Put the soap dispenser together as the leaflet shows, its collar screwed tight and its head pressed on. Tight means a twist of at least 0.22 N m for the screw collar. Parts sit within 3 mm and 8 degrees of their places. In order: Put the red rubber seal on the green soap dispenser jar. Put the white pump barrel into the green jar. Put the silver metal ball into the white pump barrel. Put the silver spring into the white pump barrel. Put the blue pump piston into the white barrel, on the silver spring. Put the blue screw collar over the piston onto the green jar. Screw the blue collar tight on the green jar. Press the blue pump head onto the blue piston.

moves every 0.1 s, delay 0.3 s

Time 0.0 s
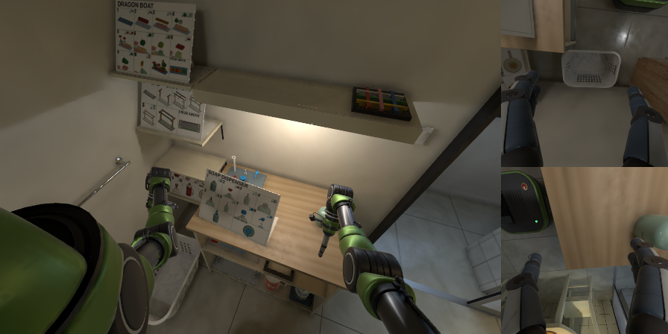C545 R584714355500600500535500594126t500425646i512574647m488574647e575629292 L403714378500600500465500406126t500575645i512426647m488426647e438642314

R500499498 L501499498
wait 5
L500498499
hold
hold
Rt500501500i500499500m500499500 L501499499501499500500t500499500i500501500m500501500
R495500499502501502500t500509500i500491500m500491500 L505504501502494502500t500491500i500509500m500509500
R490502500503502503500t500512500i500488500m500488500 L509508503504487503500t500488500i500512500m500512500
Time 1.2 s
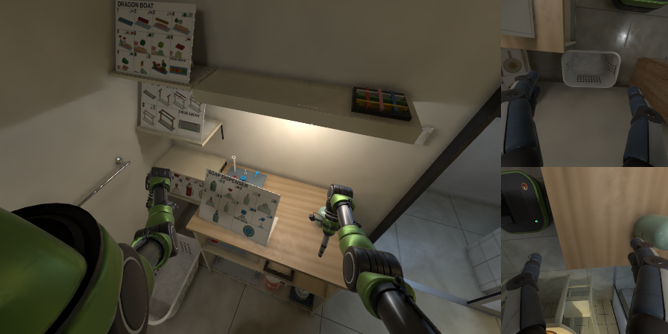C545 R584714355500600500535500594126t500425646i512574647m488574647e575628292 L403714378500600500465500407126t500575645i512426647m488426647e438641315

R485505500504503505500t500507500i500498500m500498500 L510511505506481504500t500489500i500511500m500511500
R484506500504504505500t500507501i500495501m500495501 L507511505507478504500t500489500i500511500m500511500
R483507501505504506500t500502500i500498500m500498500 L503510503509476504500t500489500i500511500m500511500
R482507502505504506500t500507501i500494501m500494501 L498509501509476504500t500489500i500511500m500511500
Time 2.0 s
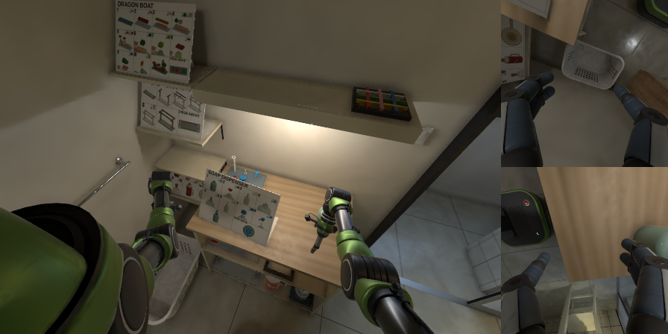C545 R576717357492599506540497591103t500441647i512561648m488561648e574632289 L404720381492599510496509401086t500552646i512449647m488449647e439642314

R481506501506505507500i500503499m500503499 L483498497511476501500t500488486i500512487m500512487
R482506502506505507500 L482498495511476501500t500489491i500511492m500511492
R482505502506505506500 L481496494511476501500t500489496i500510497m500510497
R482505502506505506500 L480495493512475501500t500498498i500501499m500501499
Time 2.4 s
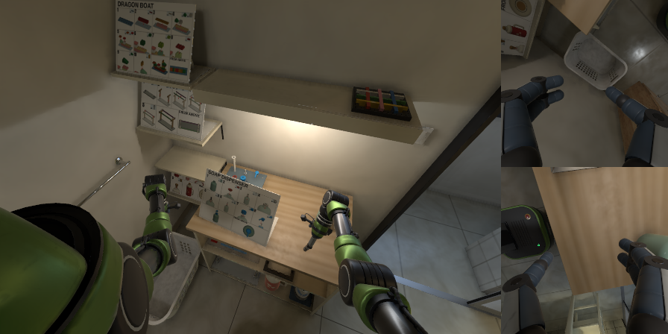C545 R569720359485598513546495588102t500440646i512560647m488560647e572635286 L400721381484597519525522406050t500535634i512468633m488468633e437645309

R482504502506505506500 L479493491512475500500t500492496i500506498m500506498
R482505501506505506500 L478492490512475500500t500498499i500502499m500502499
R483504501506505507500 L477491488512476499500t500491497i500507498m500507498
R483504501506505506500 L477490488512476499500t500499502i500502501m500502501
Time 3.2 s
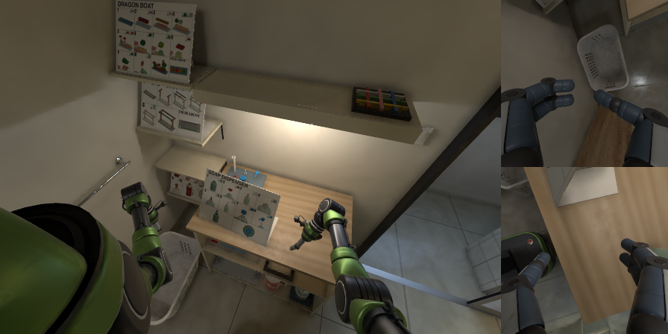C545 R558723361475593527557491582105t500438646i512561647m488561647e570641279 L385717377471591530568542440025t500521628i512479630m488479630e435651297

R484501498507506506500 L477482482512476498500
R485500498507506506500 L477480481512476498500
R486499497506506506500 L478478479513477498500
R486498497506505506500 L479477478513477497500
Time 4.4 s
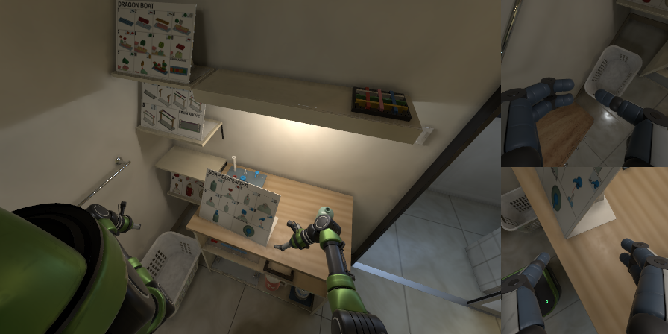C545 R544722361466581548571489570105t500438646i512561647m488561647e566651264 L366698359453581536588543519027t500523629i512478631m488478631e440658278

R492495495504503504500 L491465468516480496500
R494495496504503503500 L493466470515481496500
R494495495503503503500 L495470474513484497500
R495496495503502503500 L497475479510487498500
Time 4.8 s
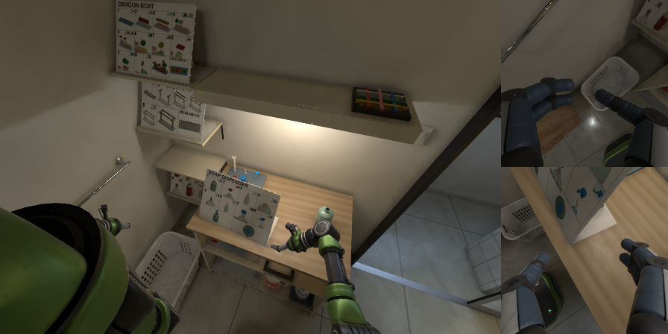C545 R541721359464577553574489566105t500438646i512561647m488561647e565654259 L362688350448577537582534545027t500523629i512478631m488478631e444659272

R497497496 L499484486507492499500
R498498497 L500491492
hold
hold
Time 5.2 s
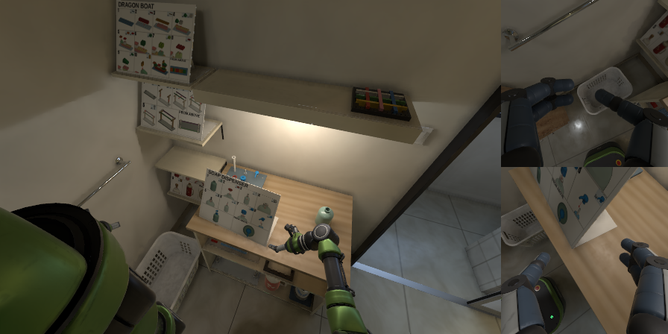C545 R539720359463574557576489564105t500438646i512561647m488561647e565655255 L360679342444574538574524563027t500523629i512478631m488478631e448661267

hold
hold
hold
hold
R502499498 L501498497
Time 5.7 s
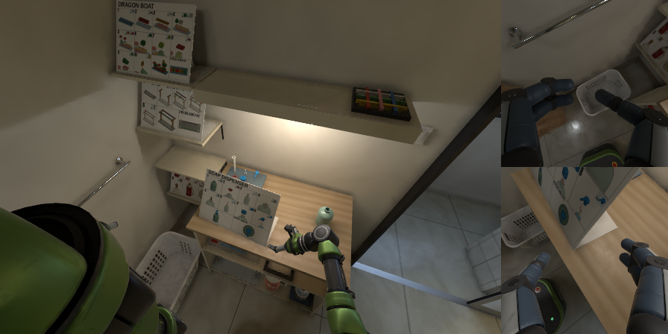C545 R538719358463573557576489563105t500438646i512561647m488561647e565656254 L360678341443573539573522565027t500523629i512478631m488478631e449661266

hold
L501498497
R501499498
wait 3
B501501498
B504503491
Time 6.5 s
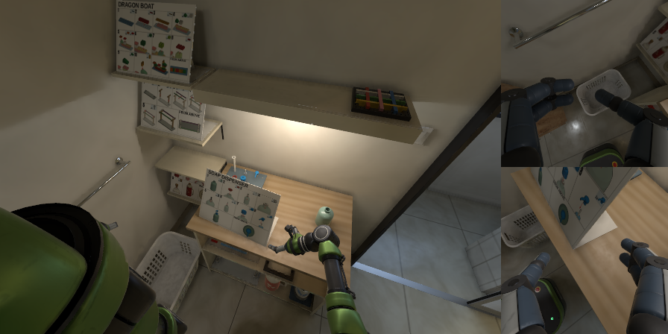C545 R539719358463573557576489563105t500438646i512561647m488561647e565656253 L360678341443573539573522565027t500523629i512478631m488478631e449661266

B510506479
B515510467
B520513457
B525516447
B530518438
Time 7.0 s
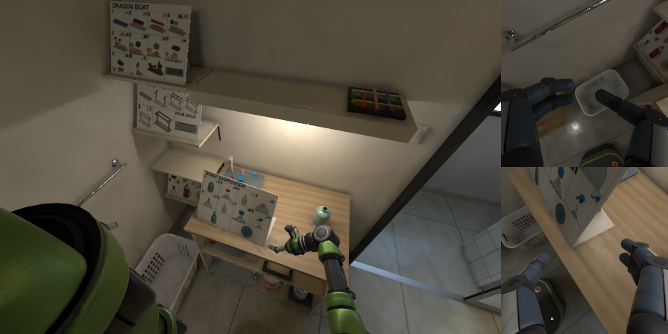C545 R539719359463573558576489563105t500438646i512561647m488561647e565656256 L360677342443573539573522565027t500523629i512478631m488478631e450661270

B533520431
B535521427
B536521423
B537521421
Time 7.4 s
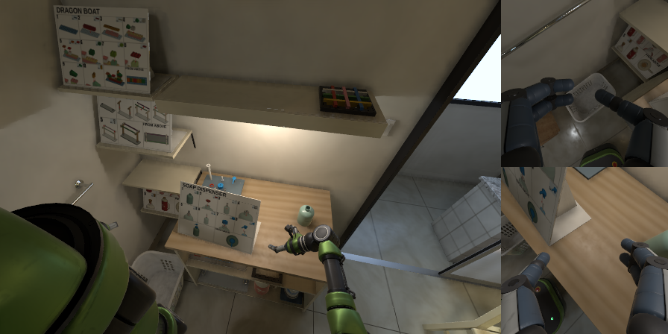C545 R539719358463573558576489563105t500438646i512561647m488561647e565656255 L360678341443573539573522565027t500523629i512478631m488478631e451661270

B537522421
B536522424
B534520428
B532519433
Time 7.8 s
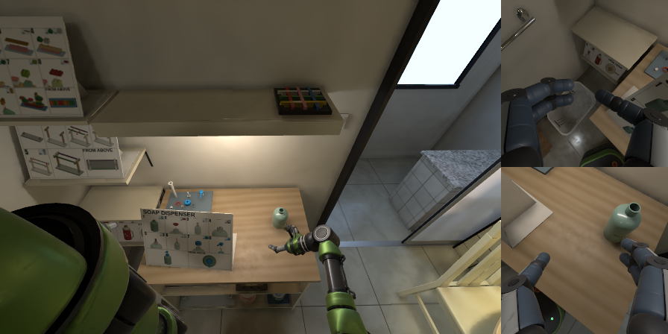C545 R539719358463573557576489563105t500438646i512561647m488561647e565656254 L360678341443573538573522565027t500523629i512478631m488478631e450661266

B528517440
B524515449
B519512459
B514509470
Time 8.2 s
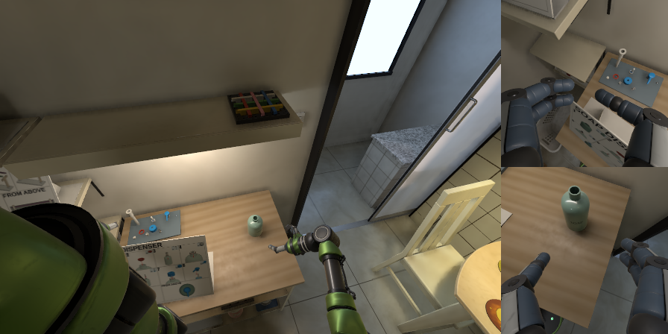C545 R539719357463573557576489563105t500438646i512561647m488561647e565656253 L360678340443573538573523565027t500523629i512478631m488478631e450661265

B508505482
B503502493
hold
hold
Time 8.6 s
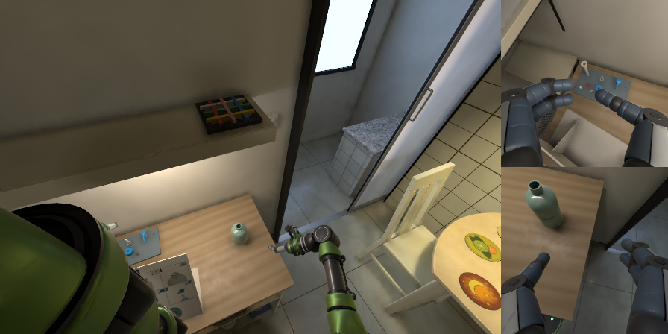C545 R539719357463573557576489564105t500438646i512561647m488561647e565656252 L360678340443573538573523565027t500523629i512478631m488478631e450661265

hold
hold
hold
R501502499 L501502499
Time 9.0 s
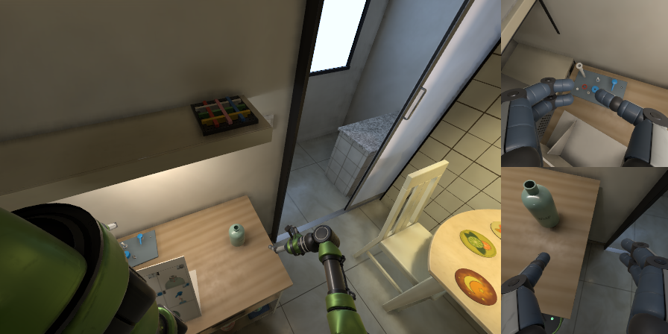C545 R539719358463573558576489563105t500438646i512561647m488561647e565656254 L360677341443573539573522565027t500523629i512478631m488478631e450661267

R501508498e500509500 L501508498e500509500
R501518497e500518500 L501517497e500518500
R500527498e500525501 L500526497e500526500
R500533499e500528503 L500533498e501529499
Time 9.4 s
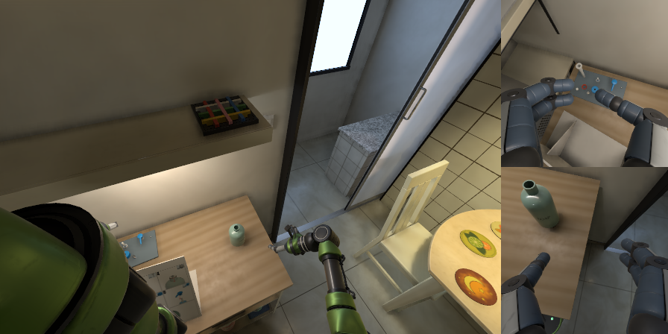C545 R539720358463573557576489563105t500438646i512561647m488561647e565656253 L360678341443573538573523565027t500523629i512478631m488478631e450661266

R500532500e500528502 L500532499e501529500
R501531499e500528501 L501531499e501529500
R501527499e500529500 L501527499e500529500
R501522498e500530498 L501521498e498529501
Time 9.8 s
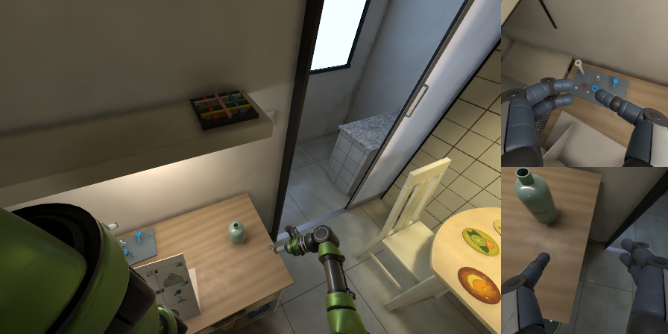C545 R539720358463573558576489563105t500438646i512561647m488561647e565656254 L360679341443573539573522565027t500523629i512478631m488478631e450661266

L501512498
hold
hold
hold
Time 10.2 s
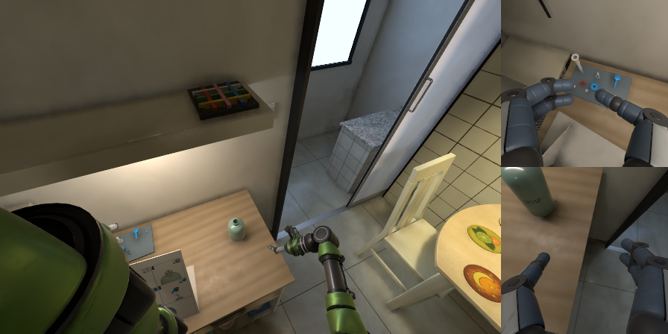C545 R539721358463573558576489563105t500438646i512561647m488561647e565656254 L360679340443573538573522565027t500523629i512478631m488478631e450661266

hold
R499500499 L499502500500499499500
R491502497502502502500 L492513505499496496500
R481504495505504504500 L483526510498491491500
R473506493506505506500 L476538515497487487500
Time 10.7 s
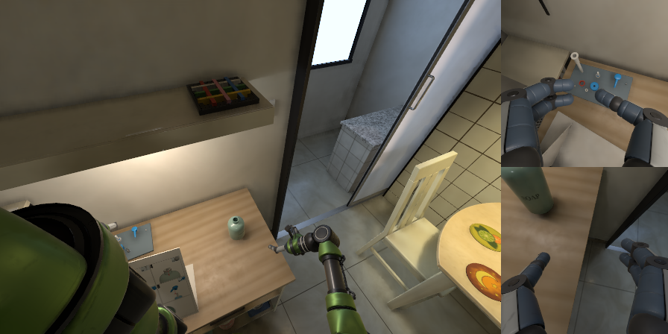C545 R539719358463573557576489563105t500438646i512561647m488561647e565656253 L360677340443573539573522565027t500523629i512478631m488478631e450661266

R469506493508506507500 L473544518496484485500
R467505493508507507500 L474545518496483484500
R466504493509508508500 L477542516496482484500
R466502493509508508500 L481538513496481484500
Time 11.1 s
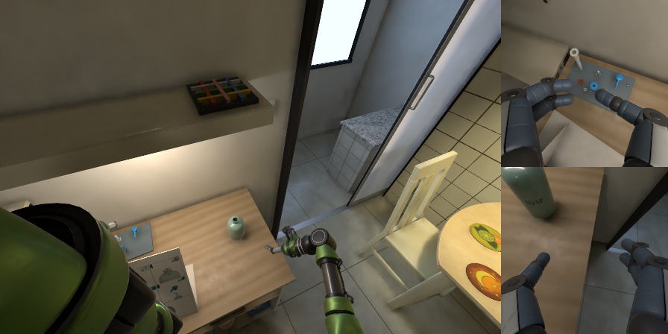C545 R534720357462570561579489561105t500438646i512561647m488561647e563657251 L356684343446578533569518570027t500523629i512478631m488478631e445660269

R466501492509509508500 L483535511496480484500
R466498493509509508500 L485532509496480485500
R467496492509509508500 L487529506496480486500
R468494493509509507500 L489525503497479486500
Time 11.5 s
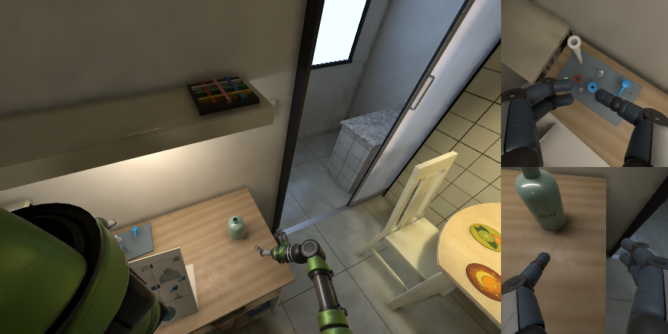C545 R522722355463560571585491552105t500438646i512561647m488561647e561659242 L348700349457589518555510583027t500523629i512478631m488478631e433656277

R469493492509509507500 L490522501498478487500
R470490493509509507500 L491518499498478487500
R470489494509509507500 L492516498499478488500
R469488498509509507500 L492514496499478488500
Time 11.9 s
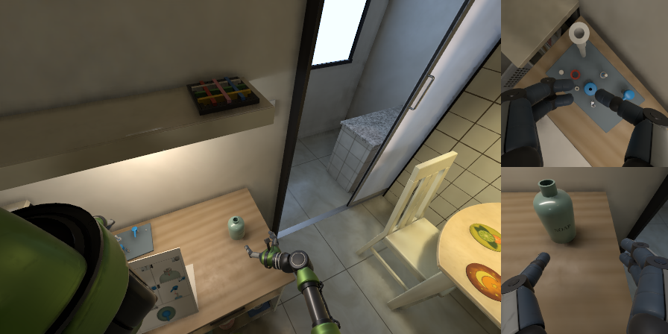C545 R512720354466550580590493543105t500438646i512561647m488561647e559660237 L344710351469595506537506593027t500523629i512478631m488478631e426653283

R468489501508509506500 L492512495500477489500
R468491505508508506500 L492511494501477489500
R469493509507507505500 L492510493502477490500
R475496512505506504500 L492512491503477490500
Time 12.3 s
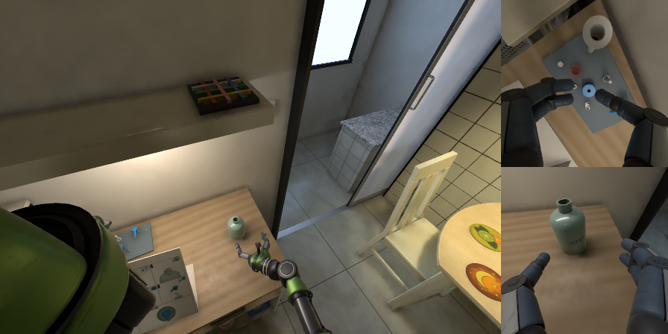C545 R502717353471540587594497533105t500438646i512561647m488561647e558660234 L341715350482598499514504599027t500523629i512478631m488478631e420649286

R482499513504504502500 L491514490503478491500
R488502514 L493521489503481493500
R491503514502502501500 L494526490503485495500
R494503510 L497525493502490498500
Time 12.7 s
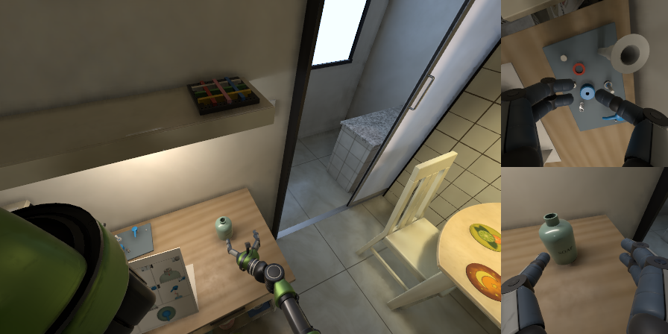C545 R494715356475533591597499526105t500438646i512561647m488561647e556660237 L339719348493600497493502600027t500523629i512478631m488478631e417648287

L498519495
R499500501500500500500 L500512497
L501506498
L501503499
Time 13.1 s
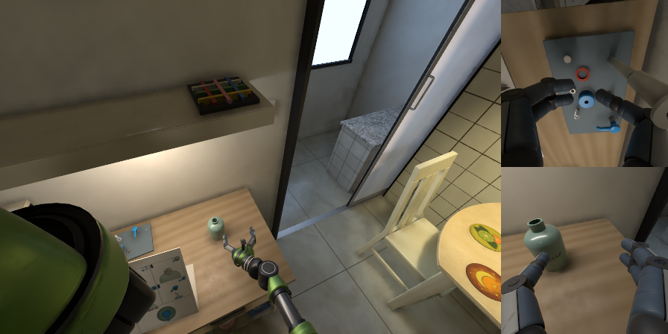C545 R490716360478531593597500523105t500438646i512561647m488561647e552658244 L337727346500600500474500597027t500523629i512478631m488478631e414646287

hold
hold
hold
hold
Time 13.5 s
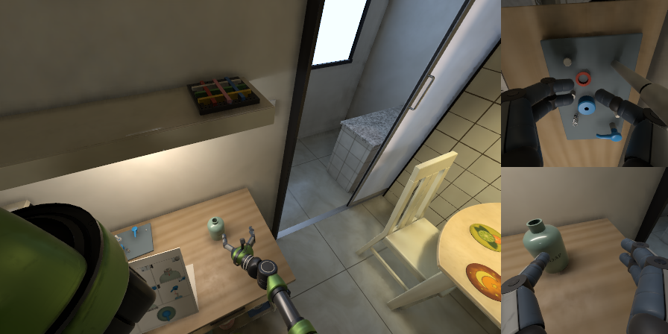C545 R490716361478531593597500523105t500438646i512561647m488561647e552658244 L337729345500600500473500596027t500523629i512478631m488478631e413645287

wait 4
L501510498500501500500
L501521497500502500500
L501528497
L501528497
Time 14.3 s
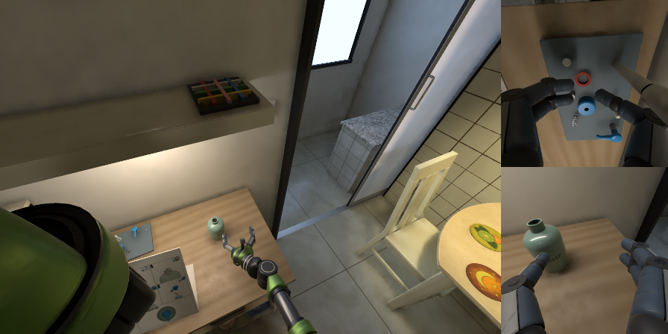C545 R490716361478531593597500524105t500438646i512561647m488561647e552658244 L337730345500600500473500596027t500523629i512478631m488478631e413645287

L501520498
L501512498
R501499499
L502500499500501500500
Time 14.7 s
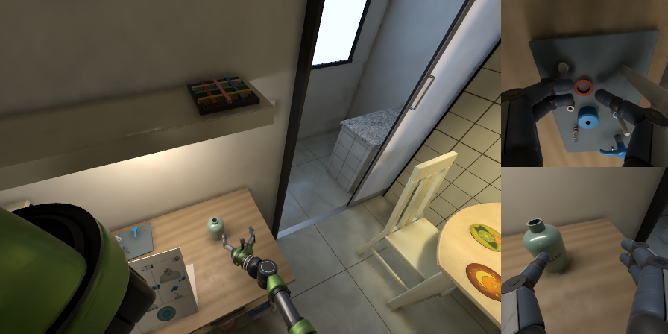C545 R490716361478531592597500524105t500438646i512561647m488561647e552658244 L337738345500600500475500597027t500523629i512478631m488478631e409642290

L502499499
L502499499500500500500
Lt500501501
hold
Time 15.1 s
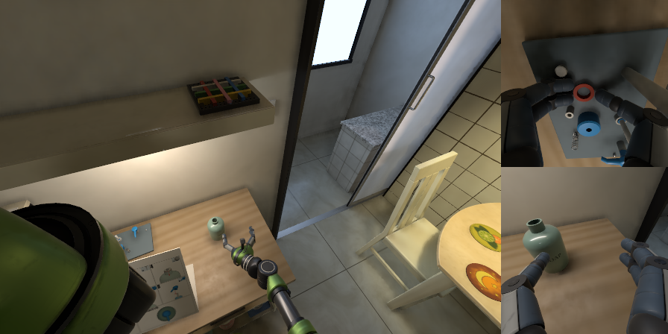C545 R490716361478531592597500524105t500438646i512561647m488561647e552658244 L337740345500600500475500597027t500522629i512478631m488478631e406639291

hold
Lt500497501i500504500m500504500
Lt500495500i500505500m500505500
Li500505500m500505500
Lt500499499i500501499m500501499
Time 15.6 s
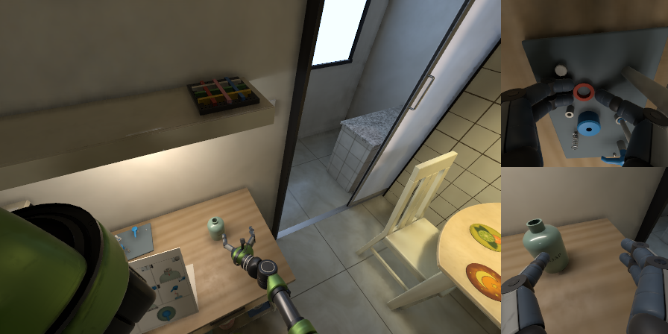C545 R490716361478531593597500524105t500438646i512561647m488561647e552658244 L337740345500600500475500597027t500522629i512478631m488478631e406640291

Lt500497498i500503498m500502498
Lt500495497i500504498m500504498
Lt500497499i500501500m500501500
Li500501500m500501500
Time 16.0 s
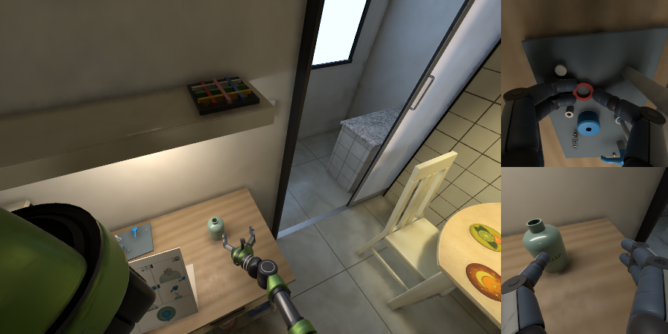C545 R490716361478531592597500524105t500438646i512561647m488561647e552658244 L337740345500600500475500597020t500519629i512482630m488482630e406640291

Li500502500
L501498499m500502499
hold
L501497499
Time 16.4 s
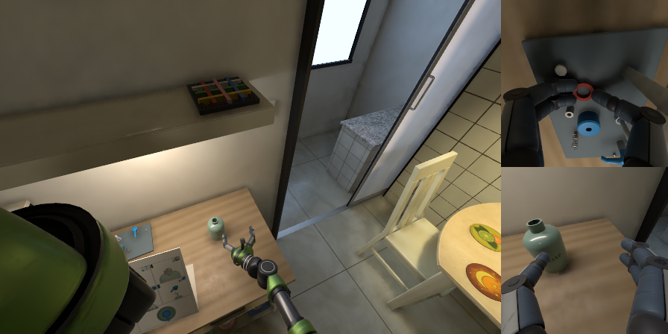C545 R490716361478531593597500524105t500438646i512561647m488561647e552658244 L337740345500600500475500597018t500518628i512483630m488483630e406640291

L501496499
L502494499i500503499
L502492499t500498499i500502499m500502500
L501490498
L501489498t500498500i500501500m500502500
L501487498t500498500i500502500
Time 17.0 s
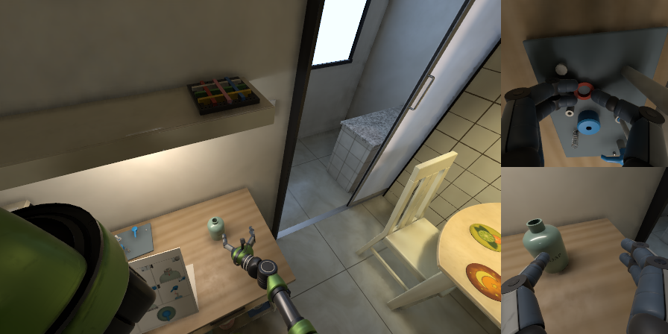C545 R490716361478531592597500524105t500438646i512561647m488561647e552658244 L337739345500600500475500597015t500517628i512484630m488484629e408641290

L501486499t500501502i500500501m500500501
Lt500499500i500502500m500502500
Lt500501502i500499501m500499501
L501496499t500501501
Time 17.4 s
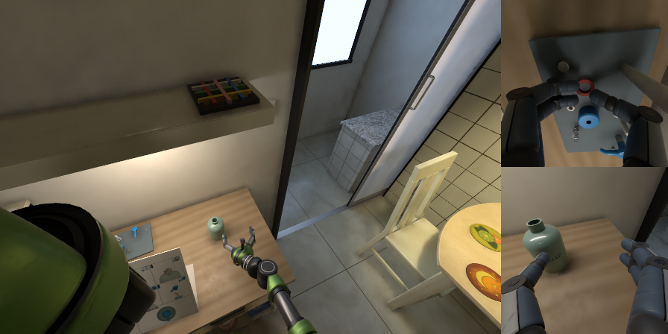C545 R490716361478531593597500524105t500438646i512561647m488561647e552658244 L338737345500600500475500597012t500515628i512485630m488486629e410643289

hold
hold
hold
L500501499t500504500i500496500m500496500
